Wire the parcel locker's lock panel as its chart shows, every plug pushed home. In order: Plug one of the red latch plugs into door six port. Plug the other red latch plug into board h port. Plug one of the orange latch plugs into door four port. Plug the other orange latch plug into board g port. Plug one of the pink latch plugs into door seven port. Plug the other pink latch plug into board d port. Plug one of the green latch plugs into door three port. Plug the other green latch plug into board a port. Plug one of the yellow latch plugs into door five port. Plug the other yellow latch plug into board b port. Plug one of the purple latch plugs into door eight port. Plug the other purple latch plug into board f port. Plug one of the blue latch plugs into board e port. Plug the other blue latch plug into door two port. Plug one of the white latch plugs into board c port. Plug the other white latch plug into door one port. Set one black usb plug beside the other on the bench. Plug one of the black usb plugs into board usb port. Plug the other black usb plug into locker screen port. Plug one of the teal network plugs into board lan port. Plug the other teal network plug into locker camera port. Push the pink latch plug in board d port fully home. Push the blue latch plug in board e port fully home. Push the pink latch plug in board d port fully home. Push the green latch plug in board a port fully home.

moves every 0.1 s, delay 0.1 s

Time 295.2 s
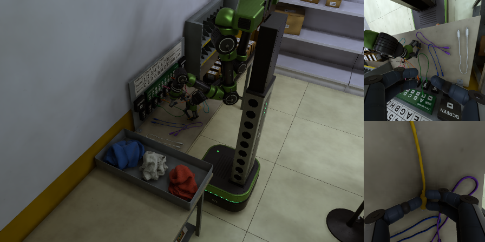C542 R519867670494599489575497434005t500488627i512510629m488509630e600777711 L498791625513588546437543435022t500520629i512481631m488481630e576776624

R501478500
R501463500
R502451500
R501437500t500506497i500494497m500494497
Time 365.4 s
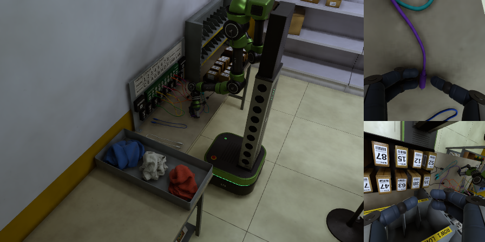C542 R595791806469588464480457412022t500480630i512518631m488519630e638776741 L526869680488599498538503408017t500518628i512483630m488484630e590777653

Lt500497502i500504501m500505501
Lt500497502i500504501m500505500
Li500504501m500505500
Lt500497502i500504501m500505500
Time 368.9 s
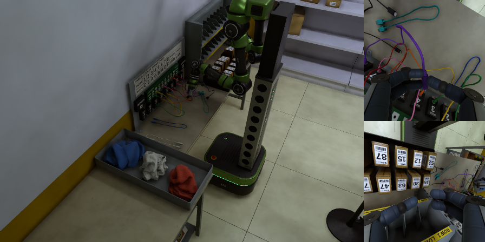C542 R595791806469588465480457412022t500480630i512518631m488519630e638776741 L514823698488596525477521405004t500512627i512491630m488491630e591777651

L450490559493532496500
L449495549493523495500t500494497
L451500537493515495500t500492496i500507497m500508496
L459504526495508496500t500491495i500508496m500509495
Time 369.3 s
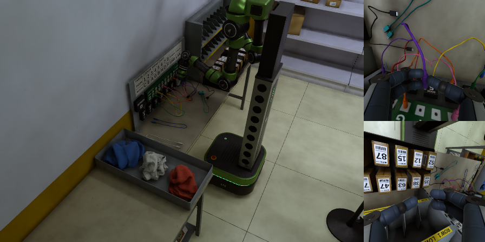C542 R595791806469588464480457412022t500480630i512518631m488519630e638776741 L496821719502598518445516418004t500512628i512490630m488491631e570777668

L468505518498504498500t500490494i500509495
L481503510m500510494
hold
L498500501t500494497i500506496m500508496
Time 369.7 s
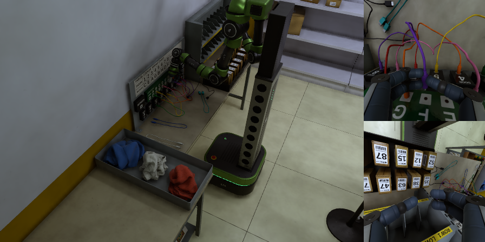C542 R595791806469588464480457412022t500480630i512518631m488519630e638776741 L488822723505599516443516420003t500511627i512491631m488491631e562775674

Lm500507496
hold
hold
L497499501501499503500
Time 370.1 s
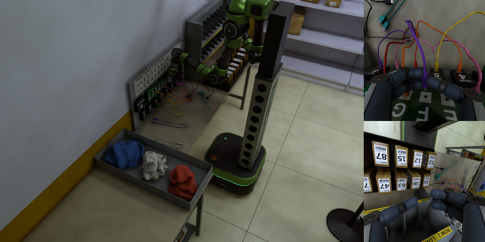C542 R595791806469588464480457412022t500480630i512518631m488519630e638776741 L488823723504599516443516420003t500511627i512490631m488491631e562775674

L493499502502499504500
L493499503502499504500
L494499503
L495499503
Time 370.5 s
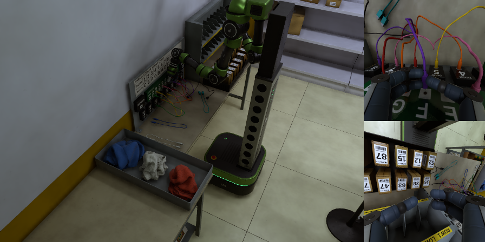C542 R595791806469588464480457412022t500480630i512518631m488519630e638776741 L486822724500598518443515419003t500511627i512490631m488491631e562775675

L495499503
L494499503
L493499503
L493499503
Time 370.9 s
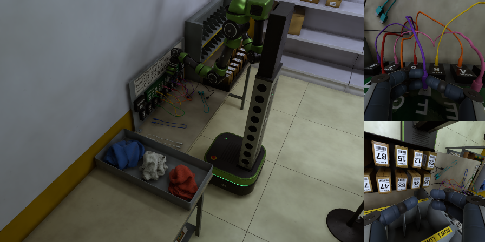C542 R595791806469588464480457412022t500480630i512518631m488519630e638776741 L484822725500598518443515419003t500511627i512490631m488491631e560775676

L492499504i500507496m500508496
L491499505t500493497
L490499505i500508495m500509495
L490499505t500493496
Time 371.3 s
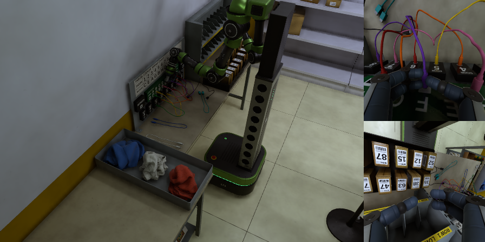C542 R596791806469588464480457412022t500480630i512518631m488519630e639776741 L482822726500598518443515419003t500510627i512490631m488491631e559774677

L491500504t500492496i500509495
Lm500510494
L496499502
L499499500
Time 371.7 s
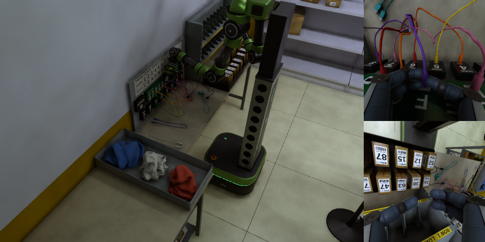C542 R596791806469588465480457412022t500480630i512518631m488519630e639776741 L482822726500598518443515419003t500510627i512490631m488491631e558774677

L503499498
L502500499
L501500500
hold
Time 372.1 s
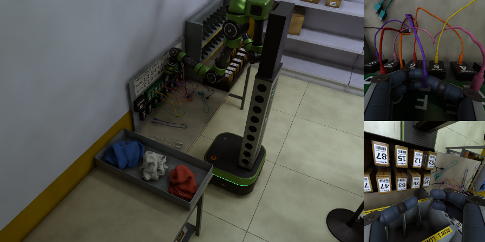C542 R595791806469588464480457412022t500480630i512518631m488519630e638776741 L482822726500598518443515419003t500510627i512490631m488491631e559774677

hold
Lt500496497i500505497m500505497
Lt500499500i500501500m500501500
Lt500502500i500498500m500498500
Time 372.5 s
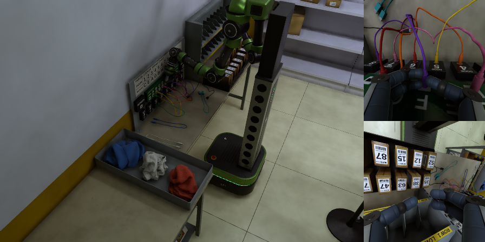C542 R595791806469588464480457412022t500480630i512518631m488519630e638776741 L482822726500598518443515419003t500511627i512490631m488491631e559774677

Lt500503500i500497500m500497500
L500500500t500504500i500496500m500496500
Lt500508501i500492500m500490500
Lt500510502m500492499
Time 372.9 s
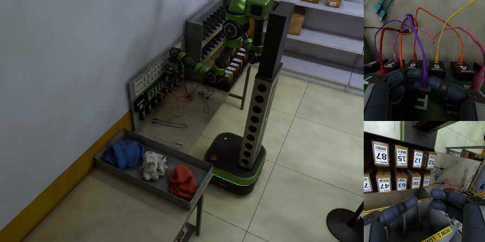C542 R595791806469588464480457412022t500480630i512518631m488519630e638776741 L482822727500598518443515419015t500517627i512484631m488485631e559774677

Lt500506502
Lt500502502
Lt500499501
L502494497
L505484494
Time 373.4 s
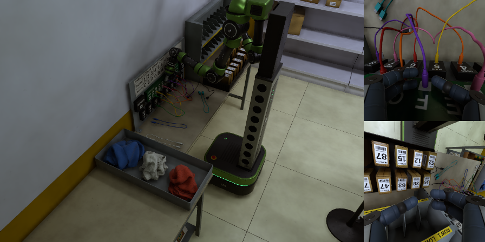C542 R595791806469588464480457412022t500480630i512518631m488519630e638776741 L482822726500598518443515419023t500520629i512481631m488481630e559774677

L511473487501499501500
L518464479502499503500
L513465464503496505500t500499500i500502499m500501500
L498472448503492507500t500496498i500504498m500503499
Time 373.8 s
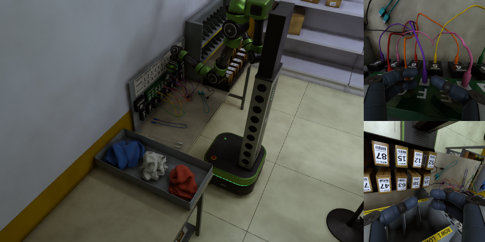C542 R595791806469588464480457412022t500480630i512518631m488519630e638776741 L485814722498598519443515419022t500520629i512481631m488481630e564776672

L480482435502489509500t500498499i500502499m500501500
L467491429501487509500t500495498i500504499m500503499
L461496427500487509500t500500501i500501500m500501500
L457499428498487509500t500497499i500502499m500503499
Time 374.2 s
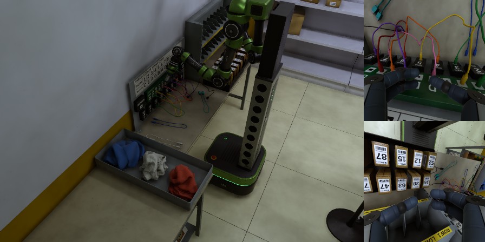C542 R595791806469588464480457412022t500480630i512518631m488519630e638776741 L479808702486597521452512413016t500516628i512484630m488483630e567777666

L457501428497487509500t500502502i500499501m500500501
L457503428496488507500t500502501
L458512431495489504500
L460525436495491499500
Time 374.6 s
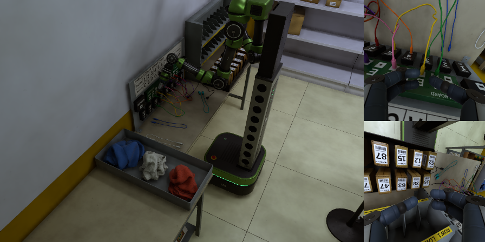C542 R595791806469588464480457412022t500480630i512518631m488519630e638776741 L464808678476596516464507407017t500517629i512484630m488484631e563777664

L467543448495493494500i500499500
L476560464495496491500
L486573479496498492500
L494580490
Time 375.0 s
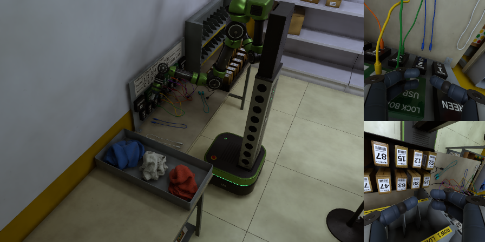C542 R595791806469588464480457412022t500480630i512518631m488519630e638776741 L454823662481598510471504404018t500518629i512483630m488483631e554774663

L499579496
L501573499
L502562500
L502549501
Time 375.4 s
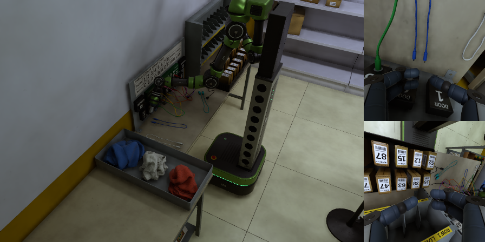C542 R595791806469588464480457412022t500480630i512518631m488519630e638776741 L452848660484598508472504404018t500518629i512483630m488483631e549773664

L502534501
hold
L501507501
hold
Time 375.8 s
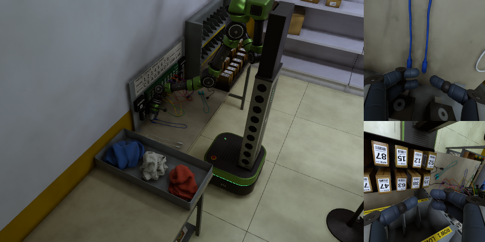C542 R595791806469588464480457412022t500480630i512518631m488519630e638776741 L452859660484598508472503404018t500518629i512483630m488483631e547772664

hold
hold
L502508500
L502516500500501500500
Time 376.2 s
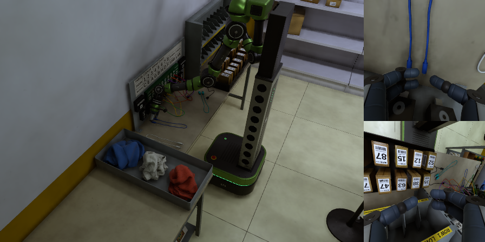C542 R595791806469588464480457412022t500480630i512518631m488519630e638776741 L453860661484598508472503404018t500518629i512483630m488483631e546772664

L503521500
L503521501
L502519501
L502516500
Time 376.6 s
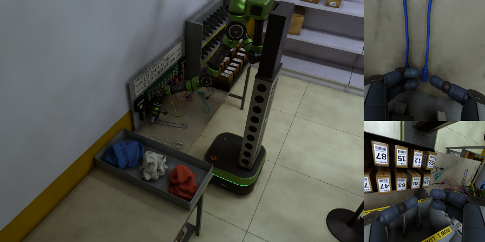C542 R595791806469588464480457412022t500480630i512518631m488519630e638776741 L453867661484598508471503404018t500518629i512483630m488483631e543771665

L502512500
L501508500
Lt500496500i500503501m500504500
Lt500495500m500505500
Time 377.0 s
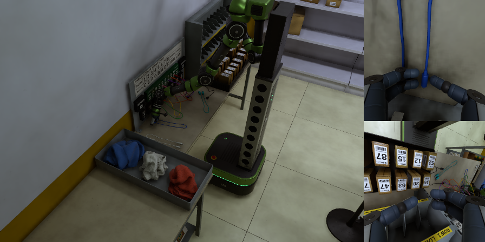C542 R596791806469588464480457412022t500480630i512518631m488519630e638776741 L453869661484598509470504405016t500517629i512484629m488484631e541770665

Li500503501
Lt500495500i500503501m500505500
Lt500495500i500503501m500505500
Lt500495500i500503501m500505500
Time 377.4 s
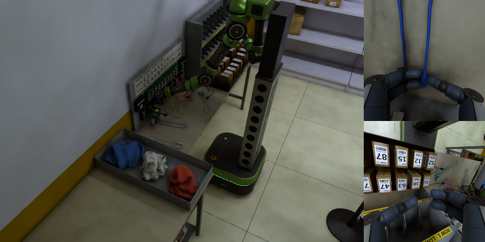C542 R596791806469588464480457412022t500480630i512518631m488519630e638776741 L453869661484598510470505405007t500512629i512486629m488488631e541770665

Lt500501500m500500499
Lt500501500i500503501m500500499
hold
Li500503501
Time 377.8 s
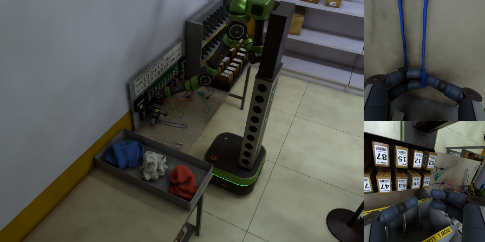C542 R596791806469588464480457412022t500480630i512518631m488519630e638776741 L453869661484598510470505405007t500512630i512487629m488489630e541770665

hold
Li500499501
Lt500495497i500502499m500503499
Lt500490494i500505498m500506497
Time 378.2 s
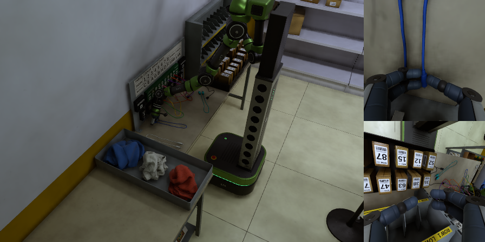C542 R596791806469588464480457412022t500480630i512518631m488519630e638776741 L453869661484598510470505405006t500510629i512487629m488489630e541770665

Lt500488492i500508497m500509496
L501505499
L500503499m500509495
L500502499t500492495
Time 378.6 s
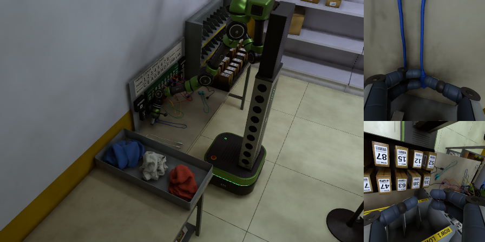C542 R596791806469588464480457412022t500480630i512518631m488519630e638776741 L453869661484598510470505405003t500508627i512486629m488488631e541770665

L500500499
L500497500
L500494500
L500494500499500500500
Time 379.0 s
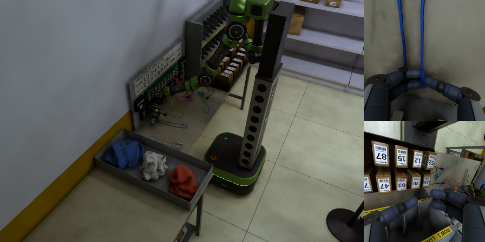C542 R595791806469588464480457412022t500480630i512518631m488519630e638776741 L453868661484598509471504404003t500508627i512487630m488488631e542770665

hold
hold
hold
L501498500
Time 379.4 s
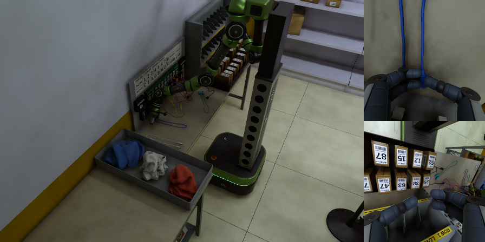C542 R595791806469588465480457412022t500480630i512518631m488519630e638776741 L453867661485598508471504405003t500508627i512487630m488488631e542770665

hold
hold
hold
hold
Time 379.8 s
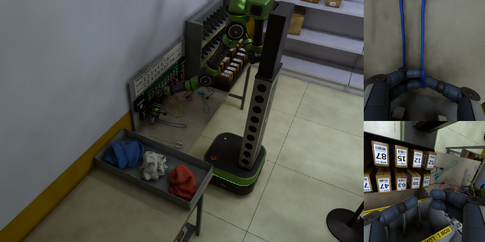C542 R595791806469588464480457412022t500480630i512518631m488519630e638776741 L453867661485598508471504404003t500507626i512487630m488488631e542770665

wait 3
L502490498
L503480496
L505466491
L508455486
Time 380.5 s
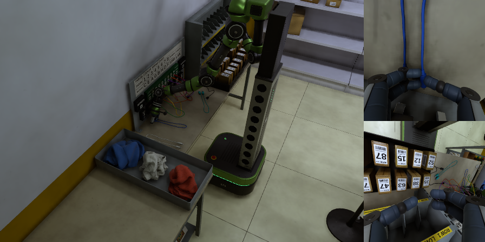C542 R595791806469588464480457412022t500480630i512518631m488519630e638776741 L453863660485598508471503404003t500507626i512487630m488488631e546772664

L512445477502501500500
L517439468502502500500
L521435461503503500500
L524434457502503500500
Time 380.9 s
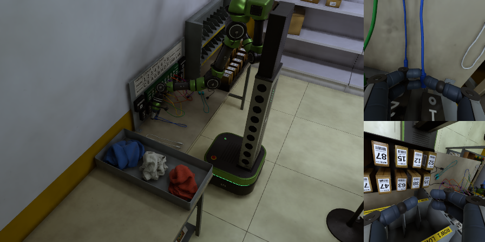C542 R595791806469588464480457412022t500480630i512518631m488519630e638776741 L457846652484598510469505405003t500507626i512487630m488488631e558775661

L528435456
L531437456
L533438456500501500500
L533439455
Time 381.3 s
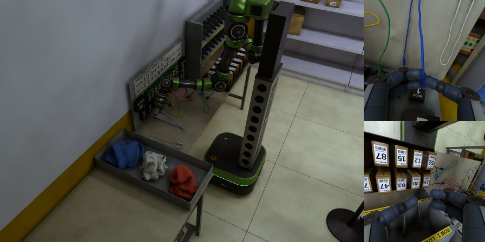C542 R595791806469588464480457412022t500480630i512518631m488519630e638776741 L466825638484598512467506406003t500508627i512487630m488488631e566777659

L534438456
L534438457
L535437459
L536437460
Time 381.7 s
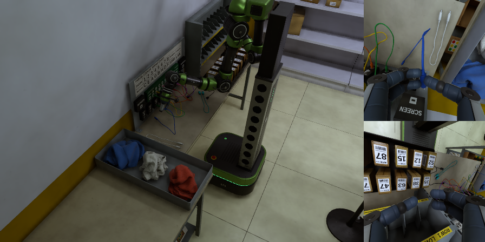C542 R595791806469588464480457412022t500480630i512518631m488519630e638776741 L478802623484598512467506406003t500508627i512487630m488488631e569777657

L536436462
L537435463
L538435467499505500500
L539436473498510500500
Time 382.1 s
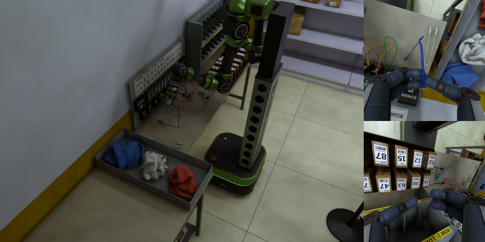C542 R595791806469588464480457412022t500480630i512518631m488519630e638776741 L488783612484598512467506406003t500508627i512487630m488488631e565777653

L539447488496518499500
L536463506495522497500
L527494529494518493500
L518521547494511489500
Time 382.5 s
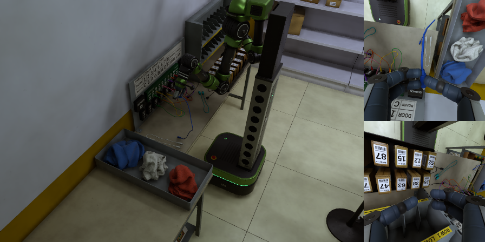C542 R595791806469588465480457412022t500480630i512518631m488519630e638776741 L501768610489599510448503415003t500508627i512487630m488488631e565776651

L511540558497505487500
L508547561502502487500
L508550561509501488500
L508550561514500489500
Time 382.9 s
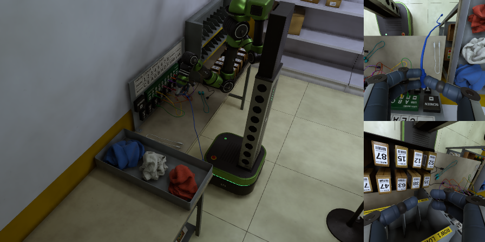C542 R595791806469588464480457412022t500480630i512518631m488519630e638776741 L504780627502600509444508417003t500508627i512487630m488488631e576778660

L510548563515500491500
L512545565513500493500
L515540568509500495500
L517535571
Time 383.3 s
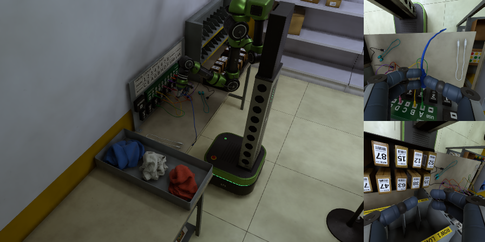C542 R595791806469588465480457412022t500480630i512518631m488519630e638776741 L507796648512597523446526420003t500508627i512487630m488488631e586778662

L516530574
L514526575
L510523576
L503522576
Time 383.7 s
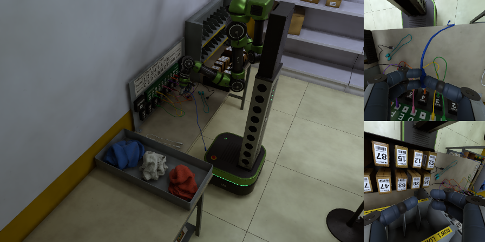C542 R595791806469588464480457412022t500480630i512518631m488519630e638776741 L512806673514596525446528421003t500508627i512487630m488488631e593777657

L488523573
L471524568501500502500
L455523560496501507500
L446521552491502513500
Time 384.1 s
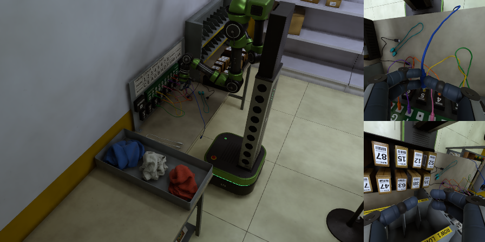C542 R595791806469588465480457412022t500480630i512518631m488519630e638776741 L505815698512596524445526420003t500508627i512487630m488488631e581778659

L444518543488503516500
L448515535489503516500
L456511526493502511500
L466508519
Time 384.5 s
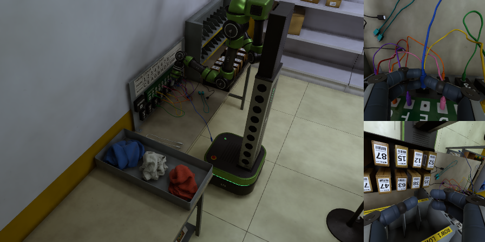C542 R595791806469588464480457412022t500480630i512518631m488519630e638776741 L489820710498599512441509420003t500508627i512487630m488488631e569777668

L479505511
L489502505
L496500501500500501500
hold
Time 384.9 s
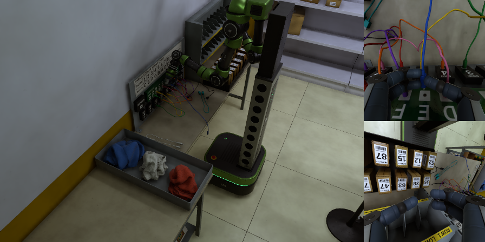C542 R595791806469588464480457412022t500480630i512518631m488519630e638776741 L482822714495599510440505420003t500508627i512487630m488488631e565776671

hold
hold
hold
hold
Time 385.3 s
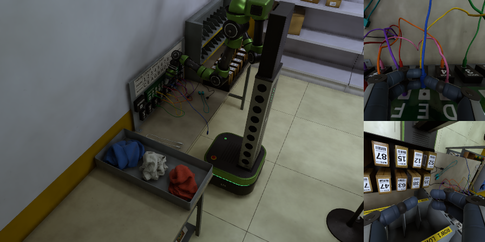C542 R595791806469588464480457412022t500480630i512518631m488519630e638776741 L482822714495599510440505420003t500508627i512487630m488488631e565776671

hold
hold
hold
hold
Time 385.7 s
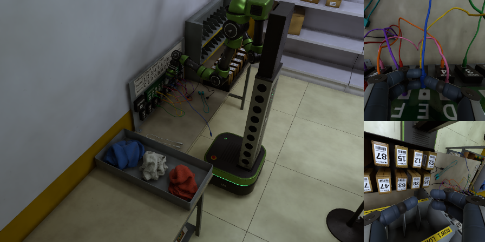C542 R595791806469588464480457412022t500480630i512518631m488519630e638776741 L482822714495599510440505420003t500508627i512487630m488488631e565776671

hold
hold
hold
L498499501500499500500
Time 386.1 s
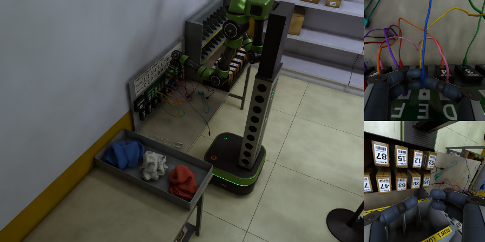C542 R595791806469588464480457412022t500480630i512518631m488519630e638776741 L482822714495599510440505420003t500508627i512487630m488488631e565776671

L496499502500498500500
L495499503
L495499503
L495499503
